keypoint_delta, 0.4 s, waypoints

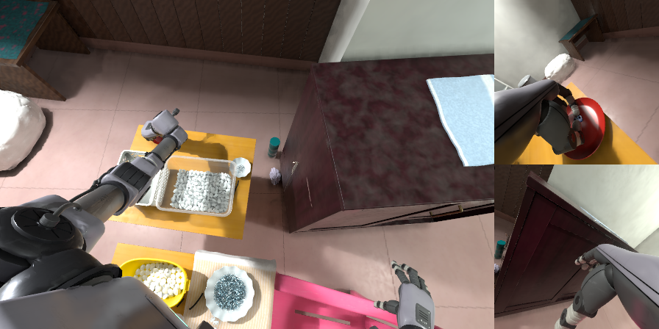R 379 685 -83, 9 97 22, 53 -24 82, 96, tips 15 -12 123, 26 105 124, 5 106 125, -16 106 122, -40 102 103. L -391 903 490, -1 100 0, 94 0 -35, 1, tips 15 -36 109, 22 -59 110, 5 -44 70, -11 -41 62, -27 -38 56. Base. Head 38 69. Camera 905, 0 93 36, 100 0 0

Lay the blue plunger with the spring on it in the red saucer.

L500500500507500497492500503t500506500i500494500m500500501r500500500l500500500
